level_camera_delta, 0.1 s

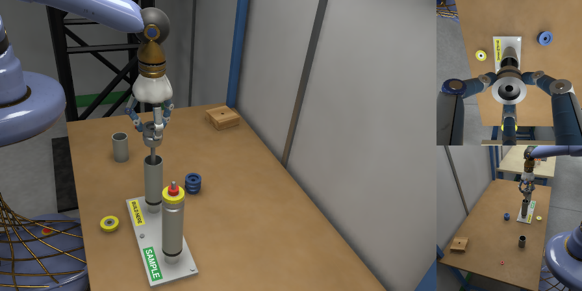R -117 506 759, -1 100 0, 99 1 -14, 42, tips 0 -29 146, 25 14 146, -25 15 146. Base. Camera 791, 5 58 81, 100 -9 0

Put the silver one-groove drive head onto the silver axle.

R500520500500500500485t500516494i479488490m520488491 B500500500
